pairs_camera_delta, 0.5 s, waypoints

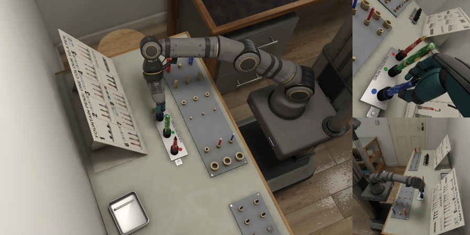R -56 -42 1329, -3 43 90, 16 90 -42, 21, tips 13 23 105, 18 56 106, 3 56 105. Base. Camera 2148, 3 -43 -90

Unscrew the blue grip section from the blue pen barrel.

position x=+1 y=+0 z=+0 rotation rx=-1.7 ry=+19.9 rz=+42.7 grip=+1 thumb thumb_x=+0 thumb_y=+0 thumb_z=+0 index index_x=+0 index_y=+0 index_z=+0 middle middle_x=+0 middle_y=+0 middle_z=+0 | base forward=+0 left=+0 turn_left=+0.0
